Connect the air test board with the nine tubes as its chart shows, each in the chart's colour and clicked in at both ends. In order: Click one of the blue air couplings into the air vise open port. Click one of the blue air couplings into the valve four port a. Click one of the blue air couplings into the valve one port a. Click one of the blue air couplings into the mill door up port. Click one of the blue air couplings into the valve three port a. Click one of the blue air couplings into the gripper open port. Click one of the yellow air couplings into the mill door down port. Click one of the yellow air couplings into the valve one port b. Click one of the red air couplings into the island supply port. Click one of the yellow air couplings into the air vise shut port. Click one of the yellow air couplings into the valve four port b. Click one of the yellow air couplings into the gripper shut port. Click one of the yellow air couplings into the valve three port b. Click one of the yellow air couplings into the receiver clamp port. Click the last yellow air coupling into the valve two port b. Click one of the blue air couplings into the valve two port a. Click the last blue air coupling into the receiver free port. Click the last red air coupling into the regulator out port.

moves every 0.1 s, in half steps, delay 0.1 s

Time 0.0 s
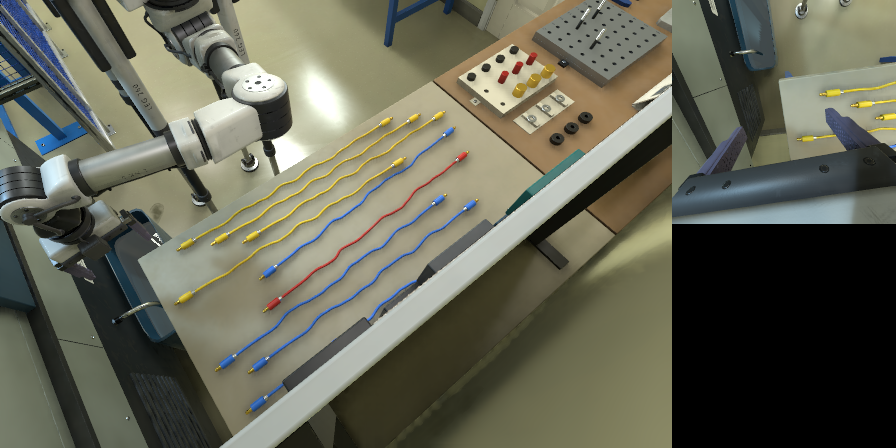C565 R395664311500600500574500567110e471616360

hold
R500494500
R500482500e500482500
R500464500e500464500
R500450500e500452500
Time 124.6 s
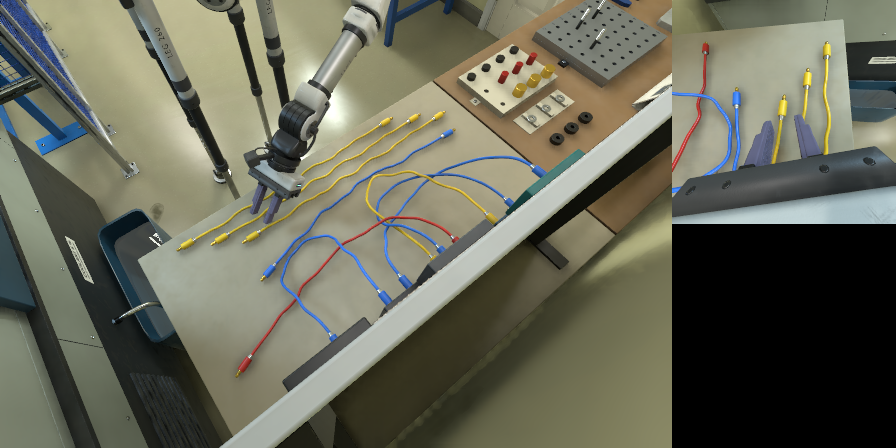C565 R458681340458571443420500560029e526605445

R475524463500506500500
R476530464
R482530473500502500500
R487528484
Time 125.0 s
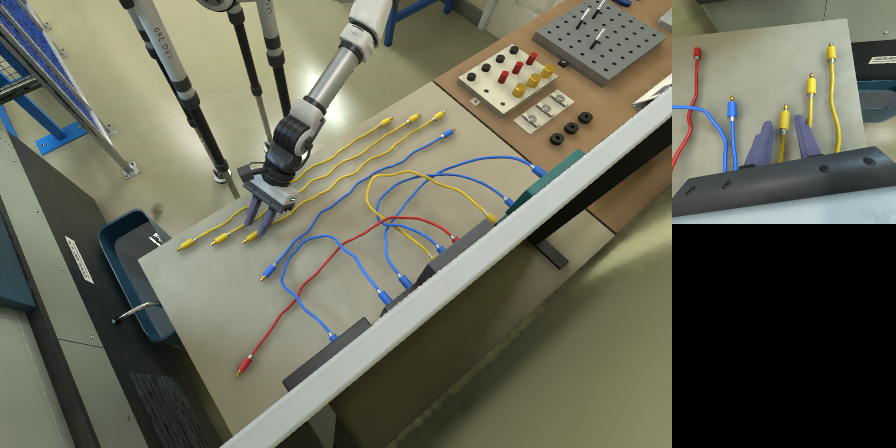C565 R454686333456571445422500562029e525610436

R495518494
hold
hold
R500498500500500500470
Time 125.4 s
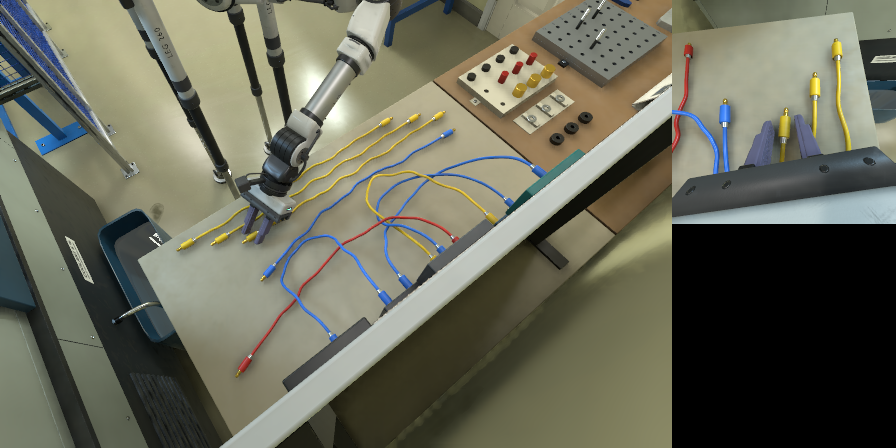C565 R452690331456571445422500562029e524613433

hold
hold
hold
hold
hold
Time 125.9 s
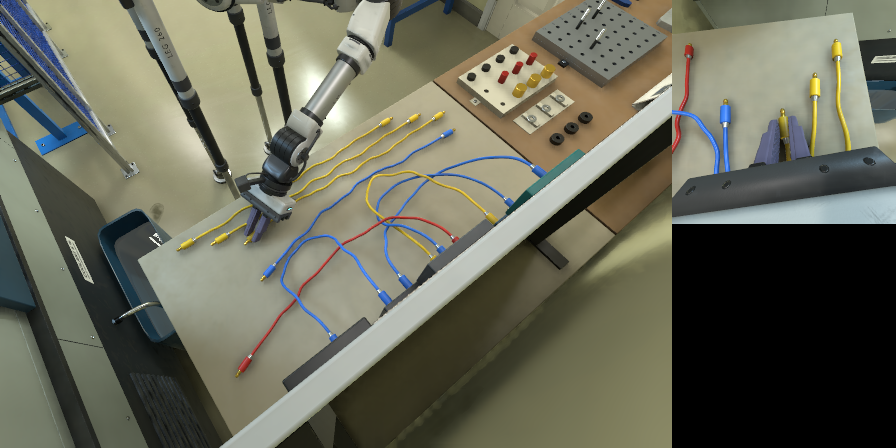C565 R452689331456571445422500563013e524613433

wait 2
R501482498500494500500
R503462495500484500500
R508446486500474500500
R510442475500468500500
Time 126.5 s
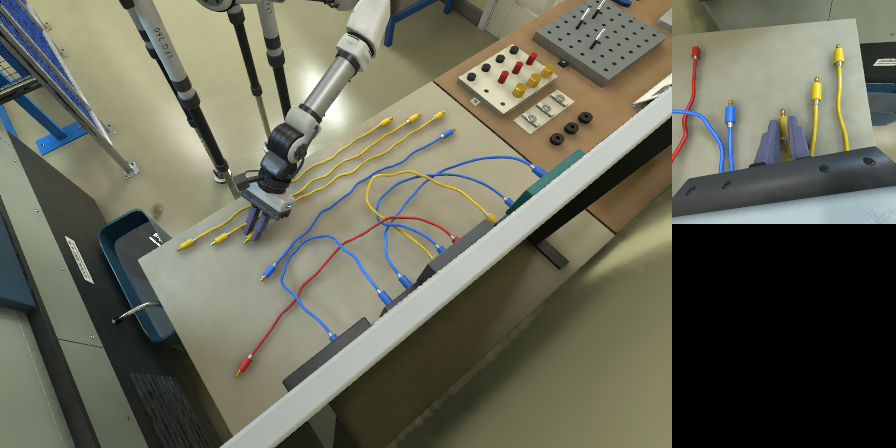C565 R453686331458571443419500559013e524612434

R519448459500462500500
R525460447498460499500
R530474436498460499500
R533484428500460500500e485524448
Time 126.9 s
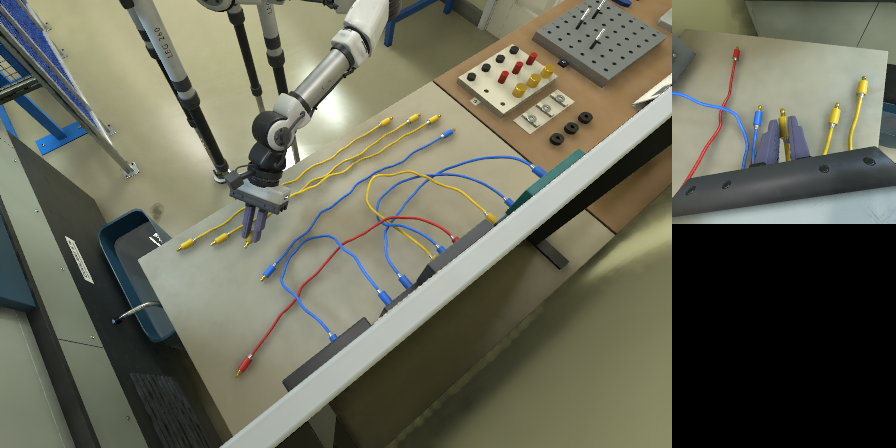C565 R456676323474571434407500537013e524614432

R535490425500460500500e483516444
R535490425500460500500
R536490427498460499500
R535488425498460499500
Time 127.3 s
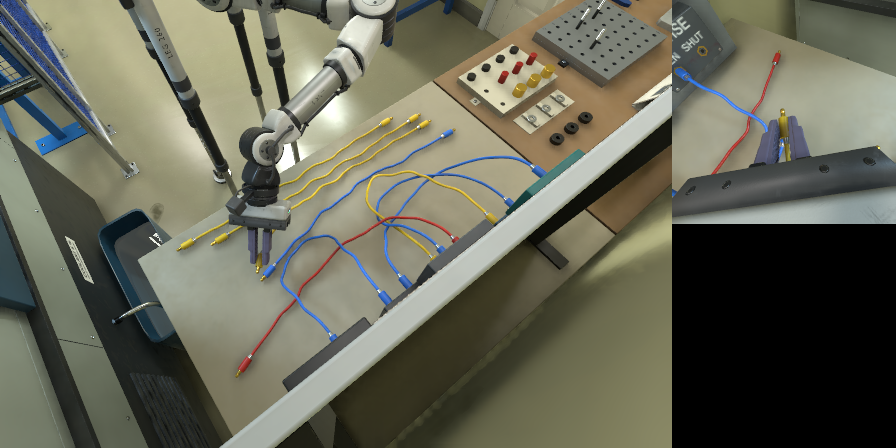C565 R463673308493571430400500510013e520618421

R535490425500462500500
R535492425500462500500e460496431
R537492426500460500500
R537490426498460499500
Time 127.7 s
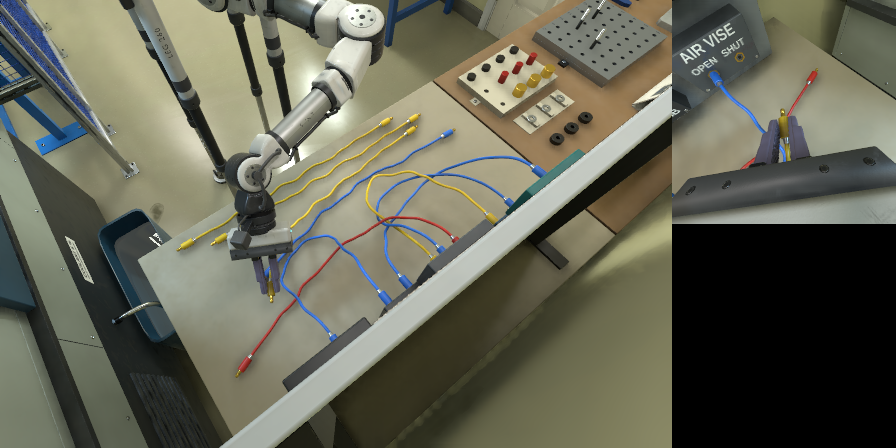C565 R470671293512571431402499482013e514620408

R536492427498460499500
R535494429501462498500
R538502431501464498500
R543510435500466500500
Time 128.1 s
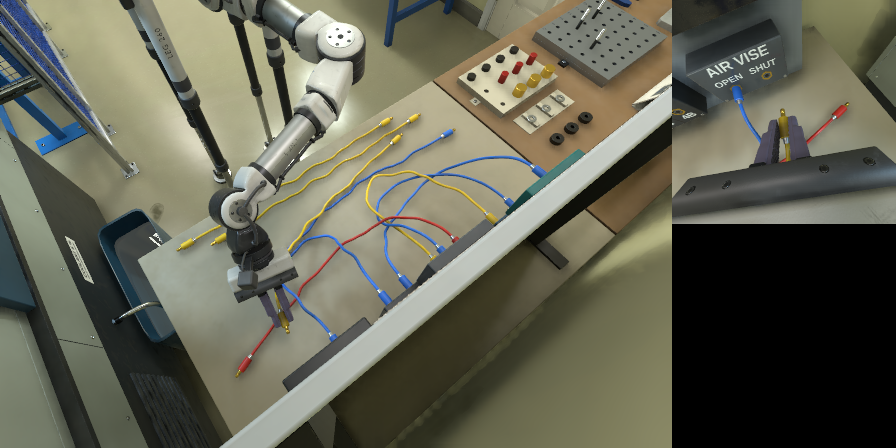C565 R478669278531571437411500455013e503620394

R541514445498476499500
R531508458498488499500
R518502478
R507500493
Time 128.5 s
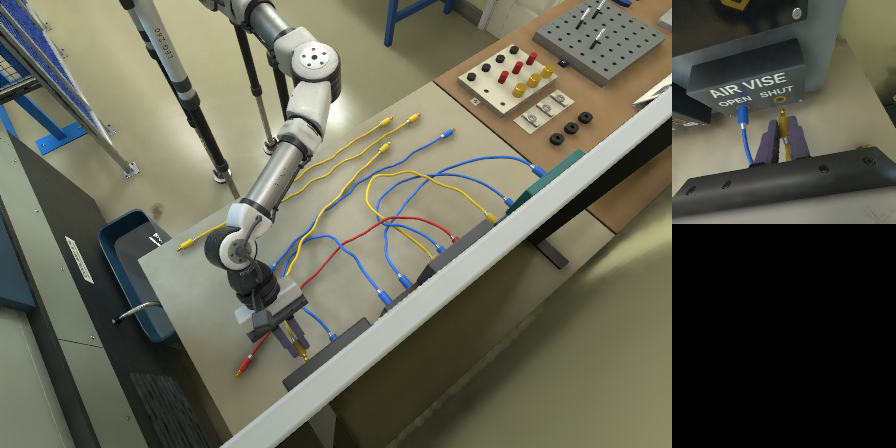C565 R485671267542571443420500440013e492622384

hold
hold
hold
R502500497
R506500492
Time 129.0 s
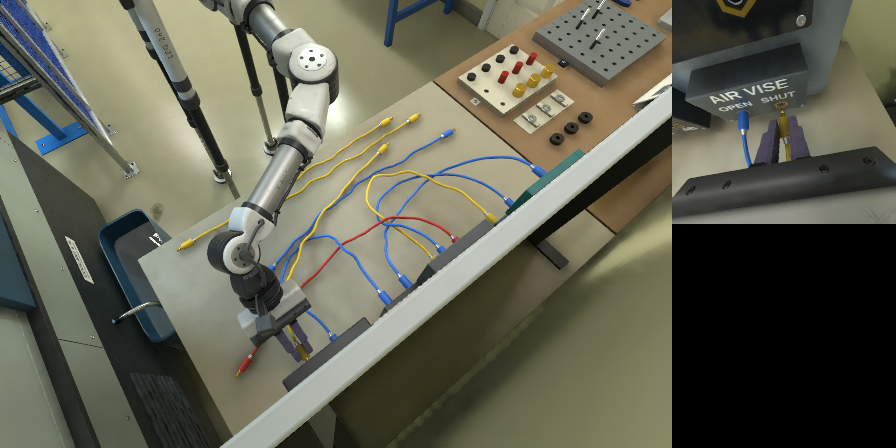C565 R486671266542570443420500440013e492622384

R507502490
R506504492
R507502493
R508500491
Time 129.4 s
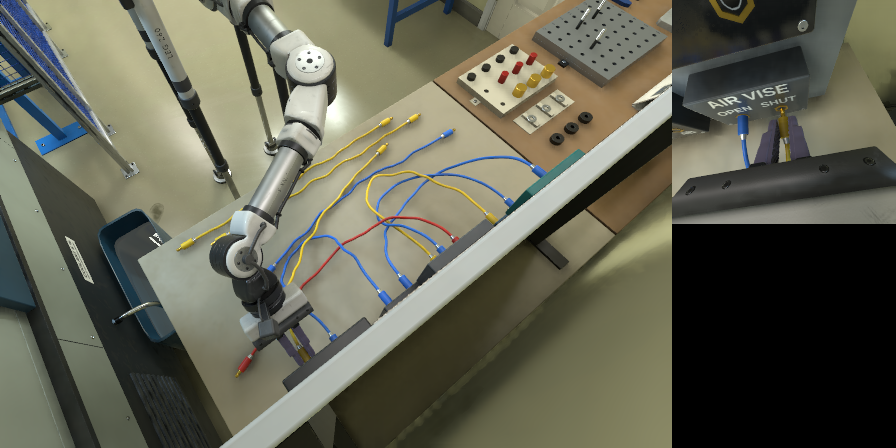C565 R487672264542571443420500440013e490622383

R508500491
R507500490
R508500489
R509500487
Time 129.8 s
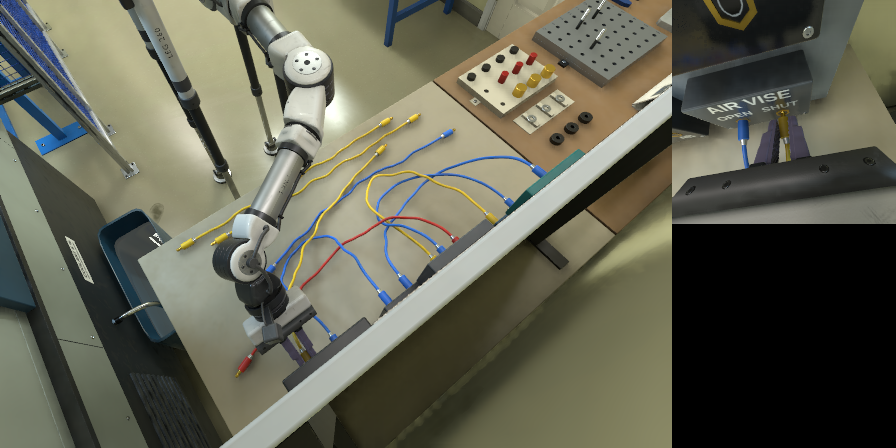C565 R489672263542571443420500440013e489623382

R509500487
R510500485
R514500483
R513500485
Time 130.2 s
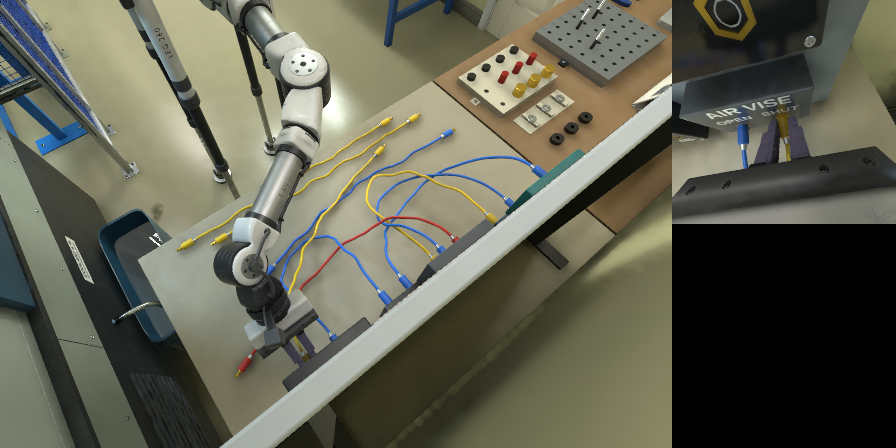C565 R490672261542571444420500440013e488623381

R513500485
hold
R511498488
R508498491
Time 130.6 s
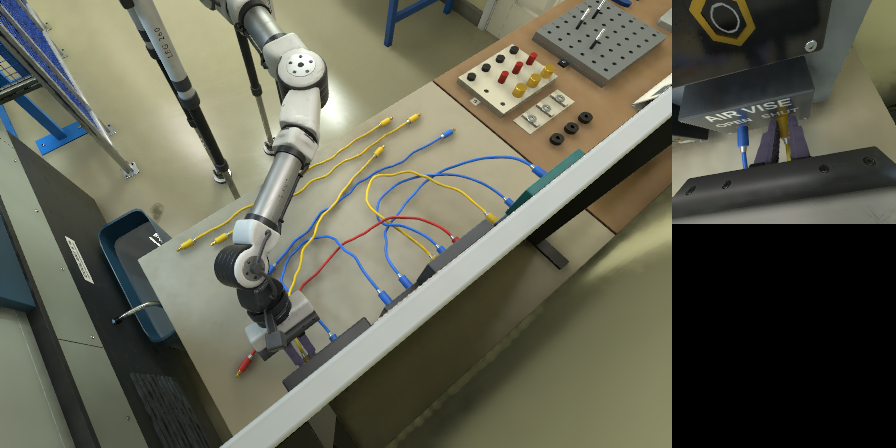C565 R490672261542572445420500440013e487623381

R506498495
R504498498
hold
R504498498
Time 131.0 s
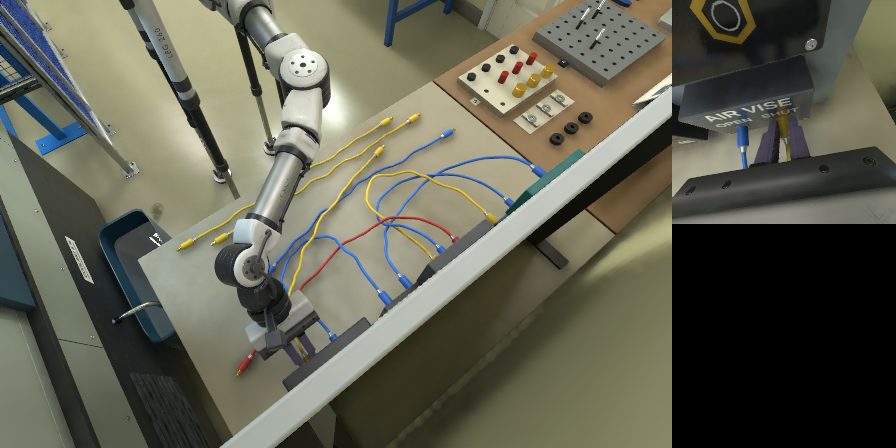C565 R490672261542571444420500440013e488623381

hold
hold
R503498500
R500498500
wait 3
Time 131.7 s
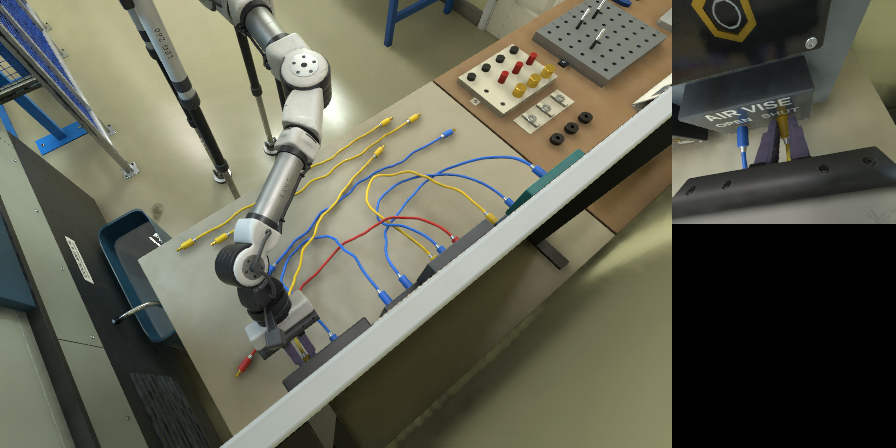C565 R490672261542571443420500440013e488623381

R500498503
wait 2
R499498502500500500514
R499498502500500500511
hold
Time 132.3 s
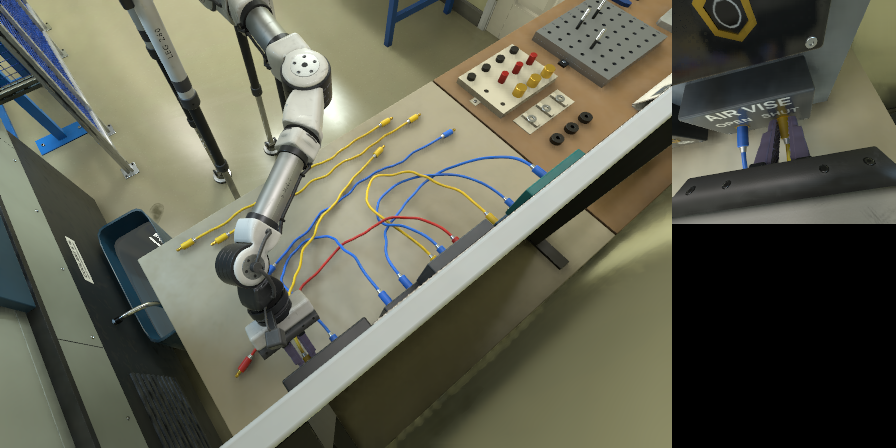C565 R490672261542571443420500440013e488623381

hold
hold
hold
hold
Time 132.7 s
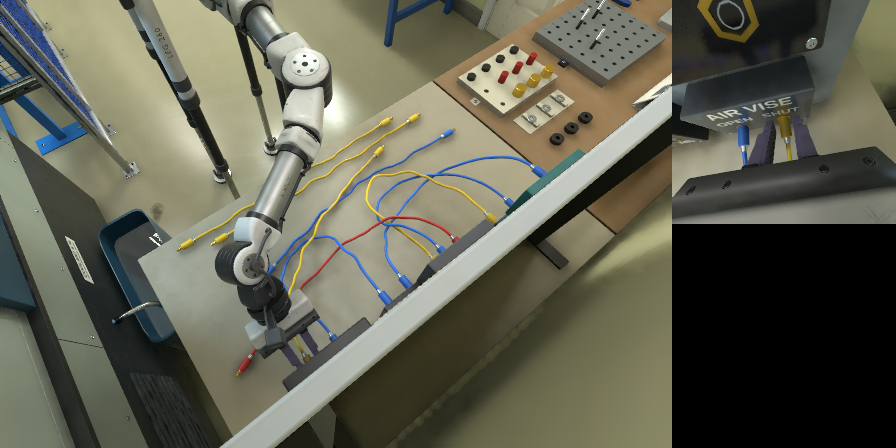C565 R490672261542571443420500440024e488623382

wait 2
R490484515500498500500
R479466530498494499508
R467442548498488496500
R460430560496480495500
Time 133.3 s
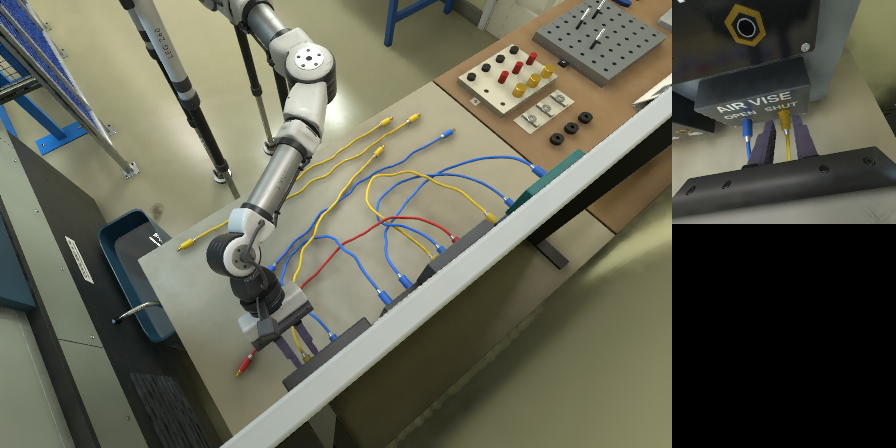C565 R487667265544570444421499438026e490621383

R463428574493470493500
R475442588491462491500
R502468602492460490500
R528488610494460491500
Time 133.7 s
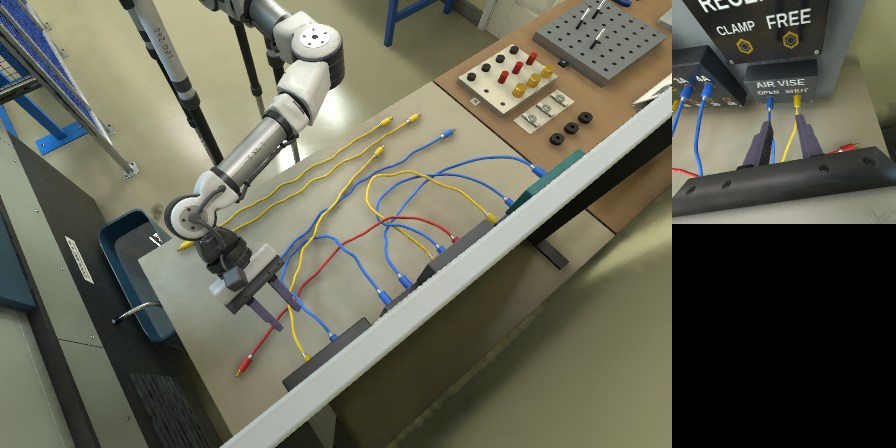C565 R481654281559564451436499423032e494613386

R544504616496460492500e535474534
R545510617496460492500e528446534
R546510620497460491500e519426533
R547510621499460492500e516432533
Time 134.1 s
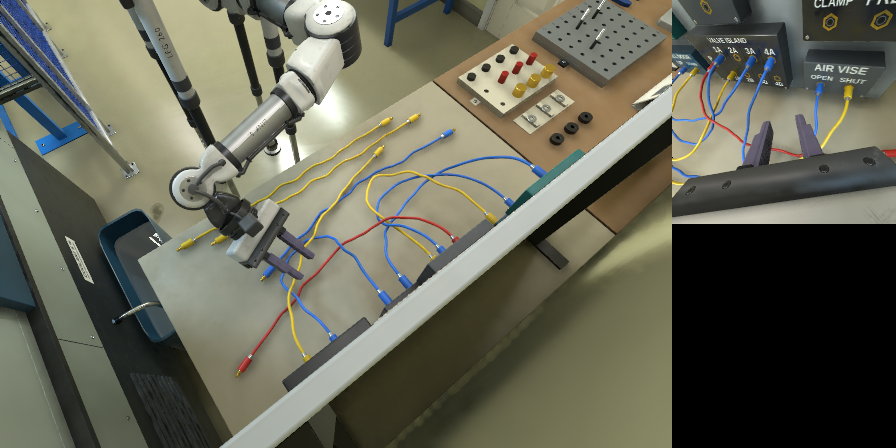C565 R489655304573559466459499409032e501607393

R546508622501458496500e515440535
R547510625503458500500e520456541
R545510624502460504500e521456546
R546512622501460506500e526470550
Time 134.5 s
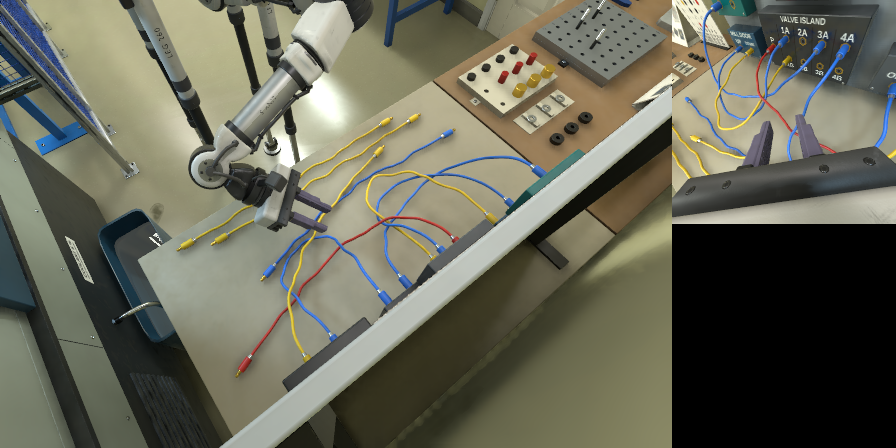C565 R498657329582557487485500401032e505595400

R546514622500458507500e535486558
R545520621500458510500e533486562
R540530618502460511500e528482561
R536538616499460512500e531494563
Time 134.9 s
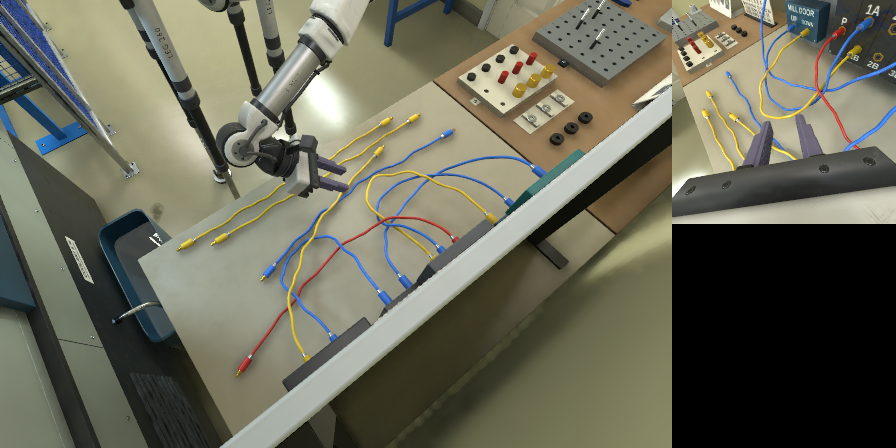C565 R507660354579561509513499401032e511590412

R533548613498458513500
R533554611497460515500
R531562599496466512500
R532564583496472509500
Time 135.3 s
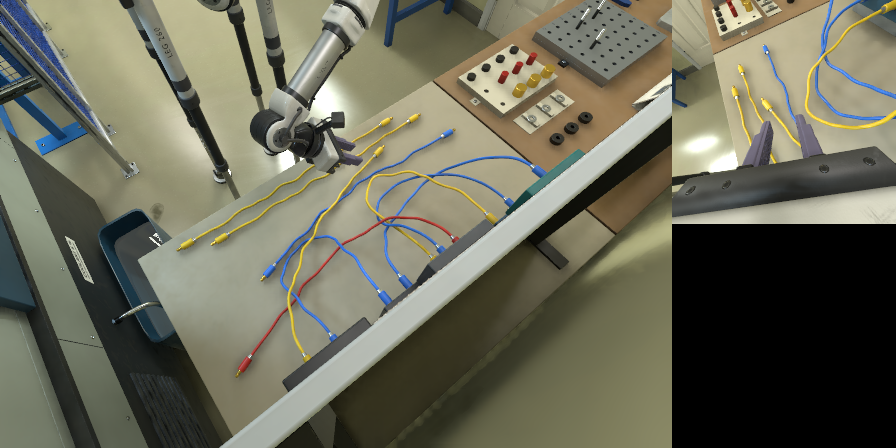C565 R514670376567568528539500408032e518592426

R528560554498484506500
R523546526
R511526508
hold
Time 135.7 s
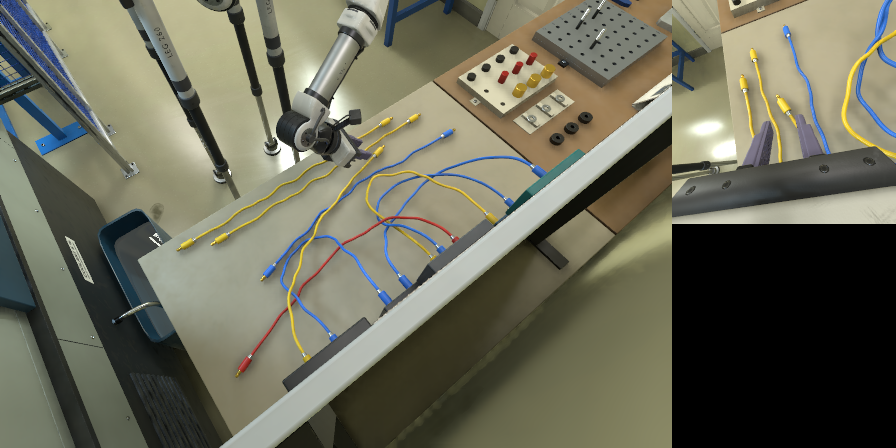C565 R519681386562571534548500412032e523598436

R500502500
hold
hold
hold
R516504509500492500500
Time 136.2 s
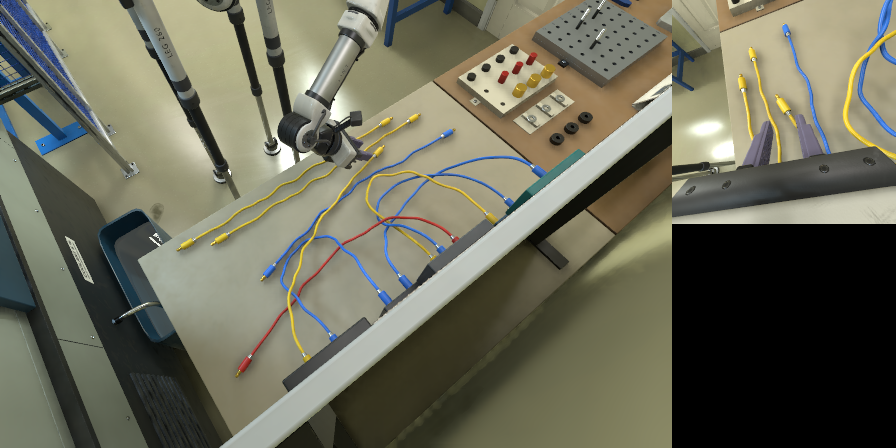C565 R519682386562571534548500412032e523598436

R533512516500486500500
R541522521500486500500
R540528520500488500500
R530528516
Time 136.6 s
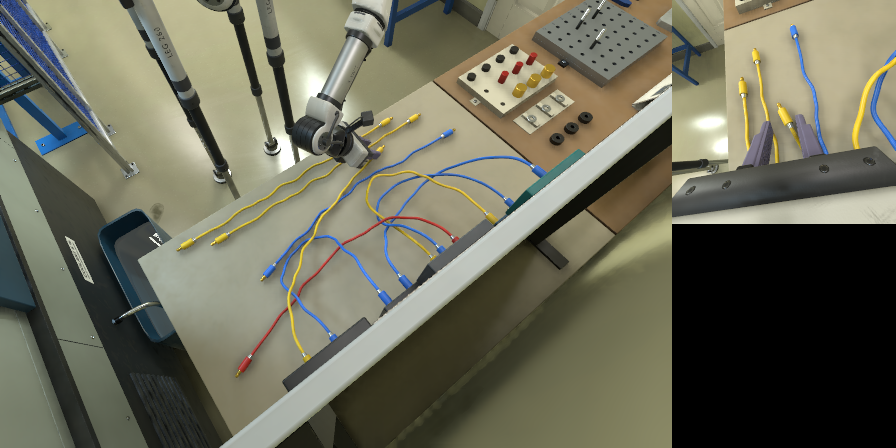C565 R526685389559571539555500416032e524600438

R522528510
R511518505
R503508502
hold
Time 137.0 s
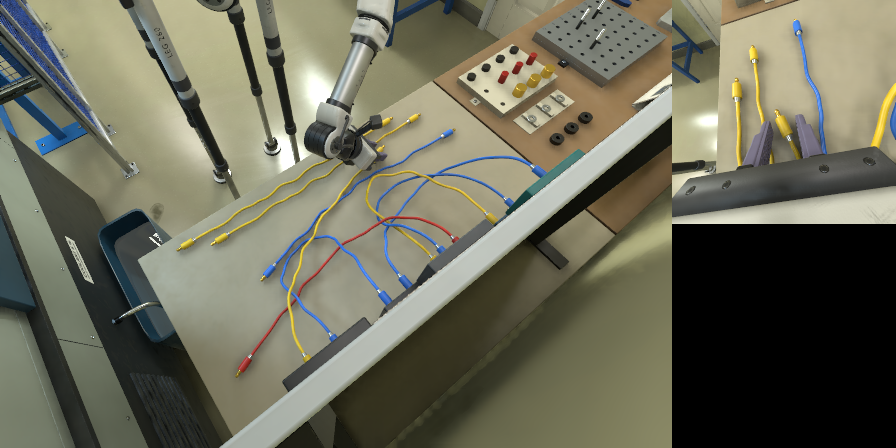C565 R529689391558571540556500417032e525602440

R500500500500500500468
R500500500
hold
hold
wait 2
